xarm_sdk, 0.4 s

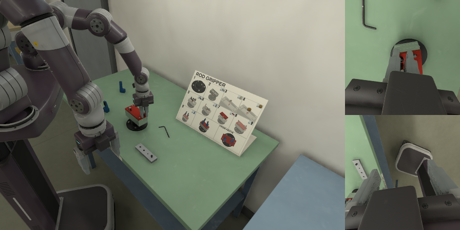R 308 -339 1086, 0 0 -100, -84 -54 0, 94. L 485 87 906, 0 0 -100, -99 -13 0, 13. Base. Camera 401 -805 1602, 20 76 -62, 97 -23 3
right.set_servo_cartesian([307.6, -339.1, 1085.6, 179.9, 0.2, -57.2])
right.set_gripper_position(850)
left.set_servo_cartesian([485.2, 87.1, 906.2, 179.9, 0.0, -82.4])
left.set_gripper_position(120)
base.move(0.0, 0.0, 0.0)

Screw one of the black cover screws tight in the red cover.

right.set_servo_cartesian([307.7, -339.0, 1085.5, 180.0, 0.2, -57.2])
left.set_servo_cartesian([492.5, 92.3, 905.6, 179.9, 0.1, -27.6])
